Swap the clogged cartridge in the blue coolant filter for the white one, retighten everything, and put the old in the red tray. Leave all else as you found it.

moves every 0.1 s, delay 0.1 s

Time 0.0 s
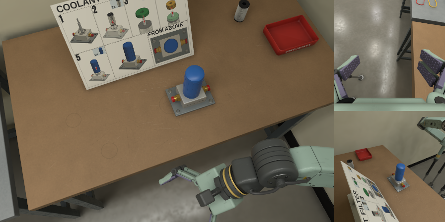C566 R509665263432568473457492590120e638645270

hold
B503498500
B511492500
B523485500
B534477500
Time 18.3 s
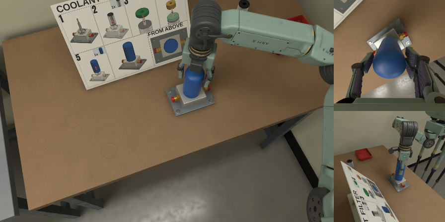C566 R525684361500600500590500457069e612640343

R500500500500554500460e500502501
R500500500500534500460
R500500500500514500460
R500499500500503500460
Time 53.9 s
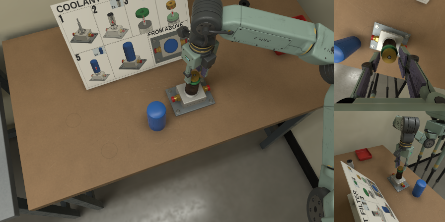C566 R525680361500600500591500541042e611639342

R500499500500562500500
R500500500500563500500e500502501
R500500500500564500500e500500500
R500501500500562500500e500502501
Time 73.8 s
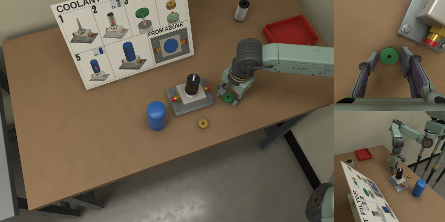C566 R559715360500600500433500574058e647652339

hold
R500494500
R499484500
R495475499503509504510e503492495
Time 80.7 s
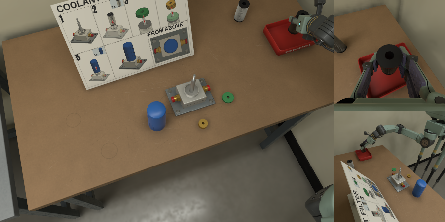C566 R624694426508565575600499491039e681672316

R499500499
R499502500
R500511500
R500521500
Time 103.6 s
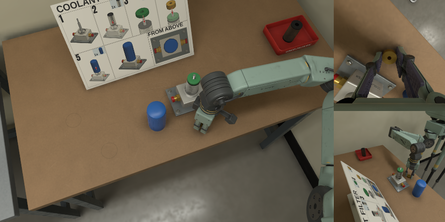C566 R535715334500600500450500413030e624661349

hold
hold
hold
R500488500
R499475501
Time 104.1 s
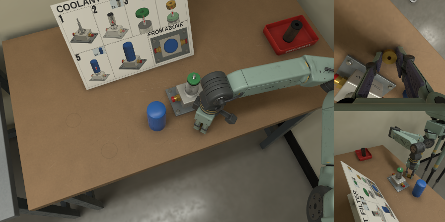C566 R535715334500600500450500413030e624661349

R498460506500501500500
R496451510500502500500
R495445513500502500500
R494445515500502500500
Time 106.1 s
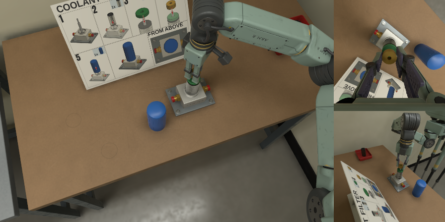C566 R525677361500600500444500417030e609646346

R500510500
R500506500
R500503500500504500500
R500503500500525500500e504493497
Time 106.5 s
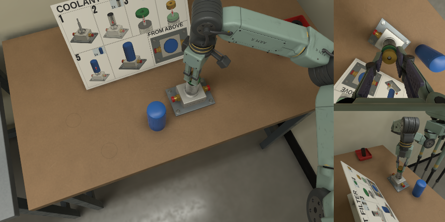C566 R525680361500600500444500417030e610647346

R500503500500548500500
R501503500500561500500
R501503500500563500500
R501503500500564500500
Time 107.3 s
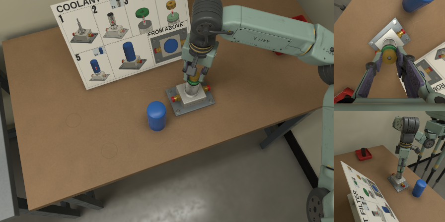C566 R525680361500600500416500554030e611639342

R501503500500564500500e500504502
R501503500500563500500
R501503500499564499500e500505502
R501503500499564499500e500501501
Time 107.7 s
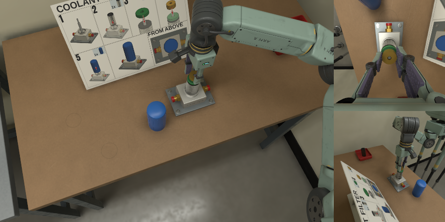C566 R525680361499600500479500598030e612639342

R501503500499563500500e500505503
R501503500500563500500
R501503500499564500500e500500500
R501503500499564500500e500501501
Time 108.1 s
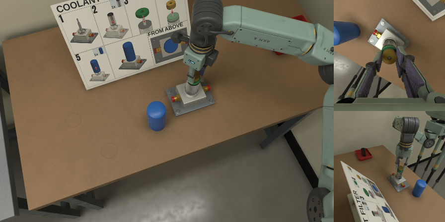C566 R525680361499600501563500577030e612639342

R501503500499562500500e500504502
R501503500499563500500e500502501
R501503500499564500500e500502501
R501503500499563500500e501501501
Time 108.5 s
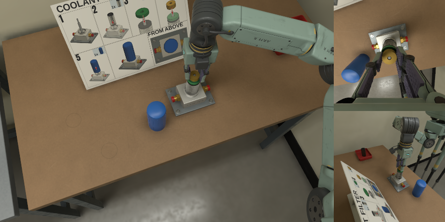C566 R525680361500600500599500487030e612639342

R501503500500563500500e500503502
R501503500500564500500e500502501
R501503500499559500500
R501503500499539500500
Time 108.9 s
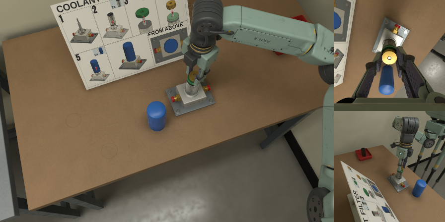C566 R525680361499600500552501415030e612638342

hold
R500503500500504499500
hold
hold
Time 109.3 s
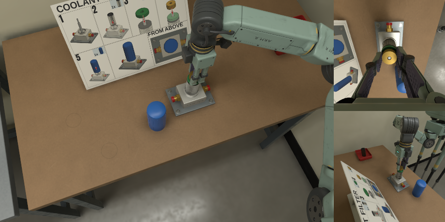C566 R525680361499600500531500405030e612637341

R501503500500500500514
R501503500500500500512
hold
hold
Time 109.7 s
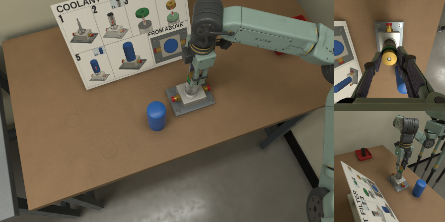C566 R525681361499600500531500405041e612637341

R500500500500496499500
R500500500500475499500
R499500500500452500500
R499500500500440500500
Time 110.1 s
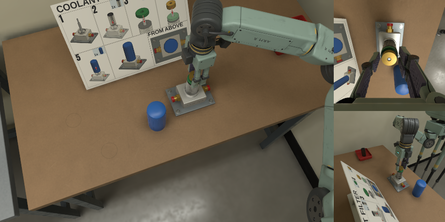C566 R525681361500600500552500414042e612640343

R500500500500437500500
R500500500500436500500e496518508
R500500500500438500500
R500500500500439500500
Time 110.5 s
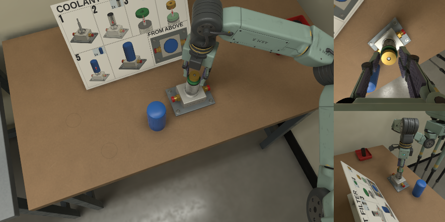C566 R525681361500600500599500487042e610647346

R500499500500438500500e499505502
R500500500500436500500e499501501
R500499500500436500500
R500500500500437500500e500498499
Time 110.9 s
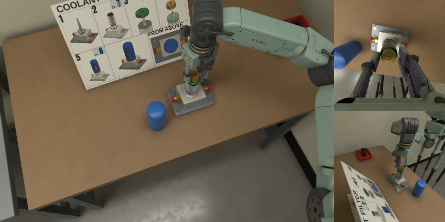C566 R525680361500600500572500569042e610649347

R500500500500438500500
R500499500500438500500e500498499
R499499500500438500500e500498499
R500500500500438500500
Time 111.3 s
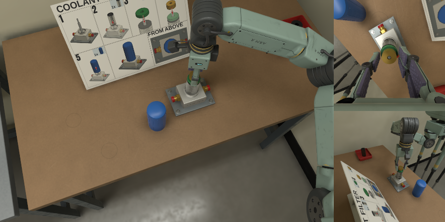C566 R525680361500600500491500600042e610648346

R500500500500437500500e501499500
R500500500500436500500
R500499500500438500500e499503501
R500500500500437500500e501498499
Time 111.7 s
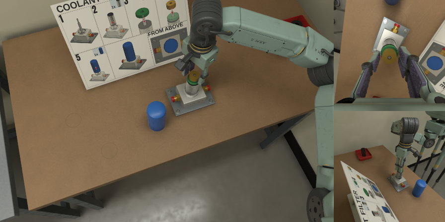C566 R525680361500600500417500556042e609649347

R500500500500437500500
R500499500500437500500e499500500
R500500500500436500500e500498499
R500500500500437500500
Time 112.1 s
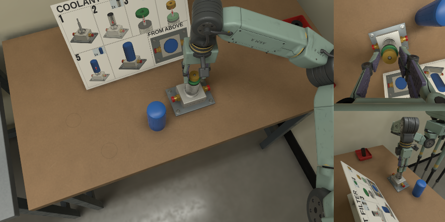C566 R525680361500600500405500470042e609648346

R500500500500441500460
R500500500500462500460
R500501500500485500460
R500499500500498500464
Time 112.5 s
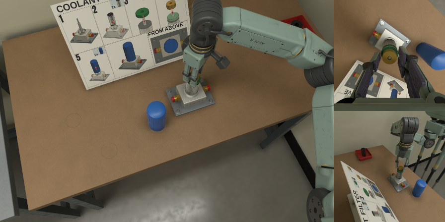C566 R525680361500600500444500417033e609651347

hold
hold
hold
hold
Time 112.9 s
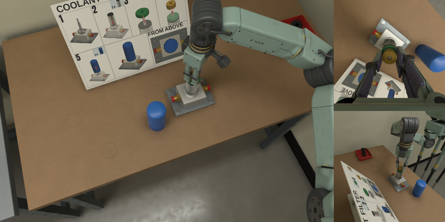C566 R525680361500600500444500417030e609651347

R500500500500504500500
R500500500500525500500
R500500500500547500500
R500500500500559500500
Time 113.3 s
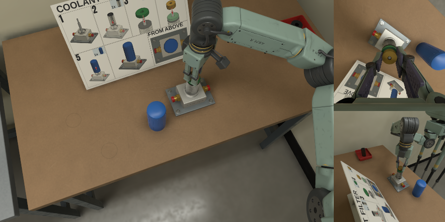C566 R525680361500600500427500432030e609649347

R500500500500562500500
R500500500500562500500
R500500501500562500500e504482492
R500500501500562500500
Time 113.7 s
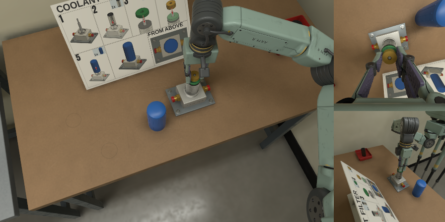C566 R525680361500600500400500503030e610645345

R500500501500563500500
R500500501500563500500e500495498
R500500501500562499500
R500500501500563499500e499502501
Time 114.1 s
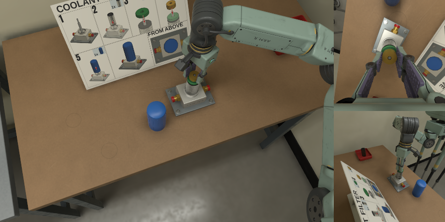C566 R525680360500600500449500586030e612638342

R500500501500563500500
R501500501500562500500e500503502
R501500501500563500500
R501500501500562500500e499504502
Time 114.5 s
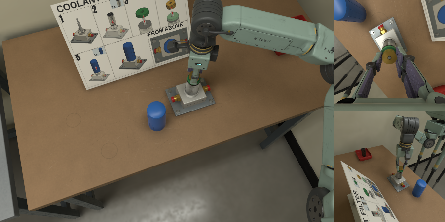C566 R525680361500600500525500597030e612639342

R501500501500563500500
R501500501499563500500e499504502
R501500500500563500500e500500500
R501500500500562500500e500502501
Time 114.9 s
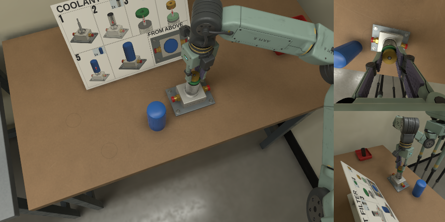C566 R525680361500600500595500531030e611639342

R501500500500563500500e500498499
R501500500499563500500e500502501
R501500500500564500500e500499500
R501500500500562500500
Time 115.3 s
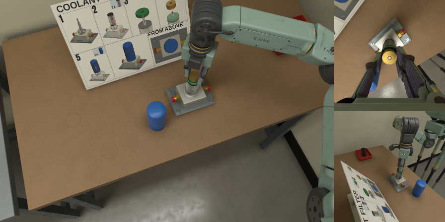C566 R525680361500600500584500445030e611639342

R501500500500559500514e500497499
R501500500500538500512
R500500500500514500500
R500499500500503500500
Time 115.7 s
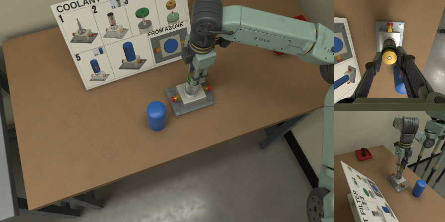C566 R525680361500600500532500405037e612638342

hold
hold
R500501500500495500500e499504502
R500500500500475500500e498511505
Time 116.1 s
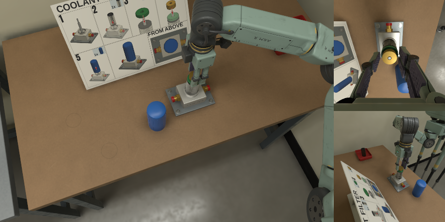C566 R525680361500600500531500405042e612638342

R500500500500452500500
R500500500500440500500
R499500500500437500500
R499500500500438500500
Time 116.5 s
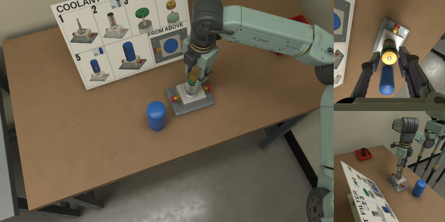C566 R525680361500600500577500436042e611643344

R500500500500438500500
R501501500500437500500
R500501499500437500500e500503501
R500500500500437500500
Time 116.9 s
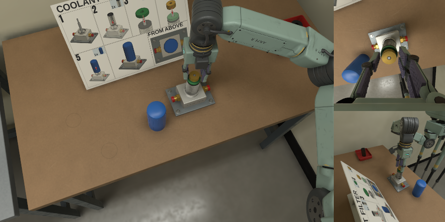C566 R525680361500600500598500519042e609648346

R500499500501437500500e501496499
R500500500500438500500
R500500500500438500500e500503501
R500500500500437500500e501498499
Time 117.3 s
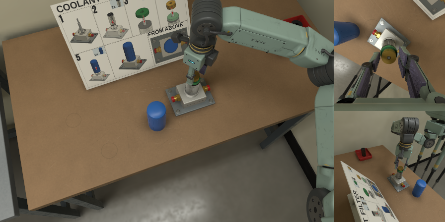C566 R525680361500600500546500589042e609648346

R500500500500436500500
R500500499500438500500e500500500
R500501500500437500500e501498499
R500500500500438500500
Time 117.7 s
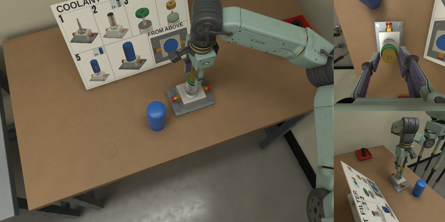C566 R525680361500600500449500586042e610648346

R500499500500437500500e501497499
R500500500500439500500
R500500500500439500500e501500500
R500500500500438500500e500498499
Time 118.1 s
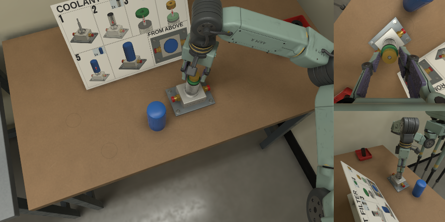C566 R525680361500600500401500514042e610649347

R500500500500438500500
R500500500500436500500e499502501
R500500500500441500460e500496499
R500500500500461500460
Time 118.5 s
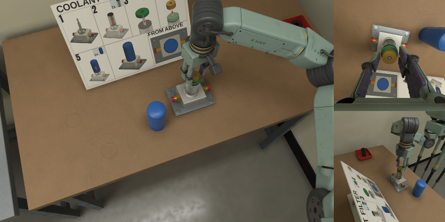C566 R525680361500600500427500432042e610648346

R500500500500485500460
R500500501500498500462
hold
hold
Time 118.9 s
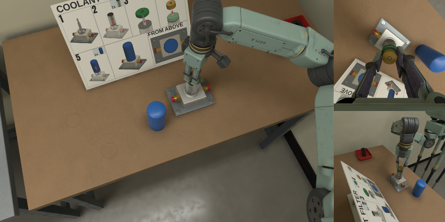C566 R525680361500600500444500417031e610648346

hold
hold
hold
hold
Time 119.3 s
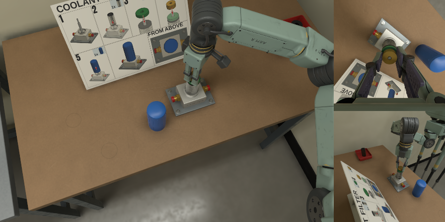C566 R525680361500600500444500417030e610648346

R500500500500525500500
R500500500500549500500
R500500500500561500500
R500500501500563500500
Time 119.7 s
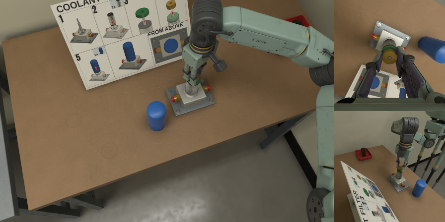C566 R525680361500600500420500439030e610646346

R500500501500562500500
R500500501500563500500
R500500501500562500500e501492496
R500500501500562499500
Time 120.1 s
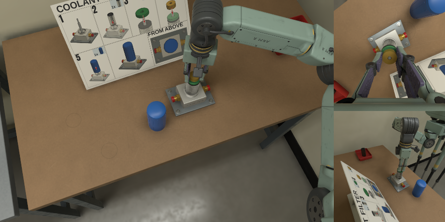C566 R525680360500600500406500535030e612639342

R500500501500563499500e499501501
R500500501500563500500
R501500501500563500500e500503502
R501500501500563499500e499500500
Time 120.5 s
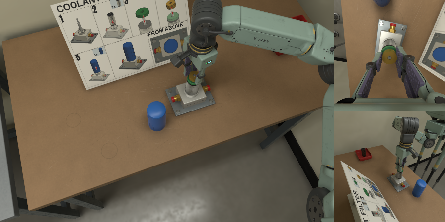C566 R525680360499600500469500595030e612639342

R501500501500563499500e499505502
R501500501500563499500
R501500501500562500500e500500500
R501500500500563500500e501498499
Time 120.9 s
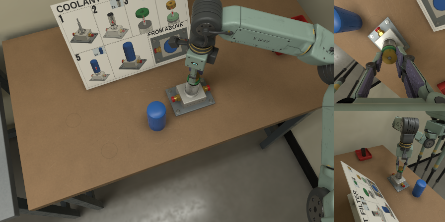C566 R525680361500600500554500584030e611639342

R501500500500563500500e500502501
R501500500500563500500e500499499
R501500500499563500500e500503501
R501500500499563500500e500500500
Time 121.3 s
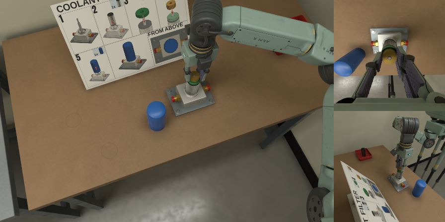C566 R525680361500600500600500509030e611639342

R501500500500563500500e500502502
R501500500500563500500e500499500
R501500500500562500500
R501500500500559500514
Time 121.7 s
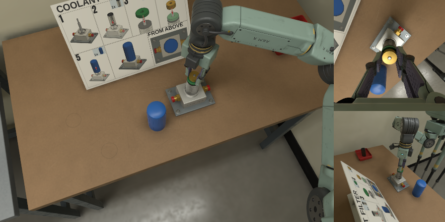C566 R525680361500600500569500428030e612638342

R500500500500538500512
R500500500500515500500
hold
R500500500500496500500
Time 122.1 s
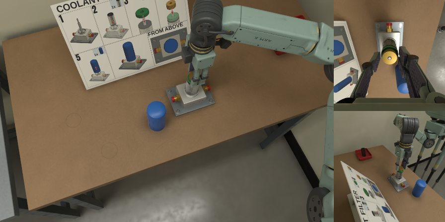C566 R525680361500600500531500405042e612635340

R500499500500475500500
R500500500500452500500
R500501500500440500500e498520510
R500500499500436500500
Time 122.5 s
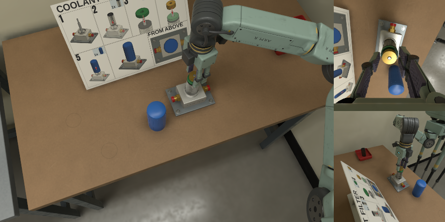C566 R525680361500600500560500420042e612637342

R499500500500437500500
R499500500500438500500
R500501500500437500500
R501500500500438500500
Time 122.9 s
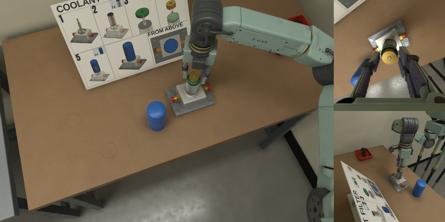C566 R525680361500600500600500498042e610645345

R500500500500437500500
R500500500500438500500e499501501
R500500500501437500500
R500500500501438500500e501496499
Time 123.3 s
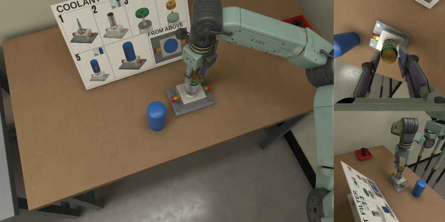C566 R525680361500600499564500577042e609649347

R499500500500438500500
R500500500500438500500e500501500
R500500499500438500500e501498499
R501500500500437500500
